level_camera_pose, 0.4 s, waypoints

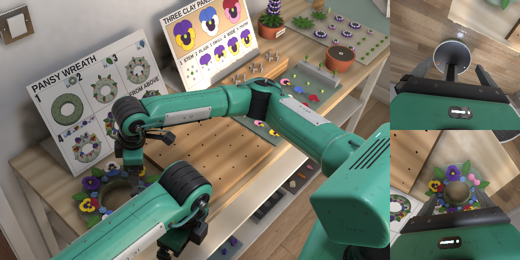R -121 886 691, 0 100 0, 11 0 -99, 95. L 9 787 420, 0 100 -1, 53 0 85, 110. Base. Camera 1019, 3 72 69, 100 -4 0
R470722423500600500511500401095 L502697355500600499553500585110 B500500500

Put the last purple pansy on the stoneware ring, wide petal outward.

R452706420499600500512500401110
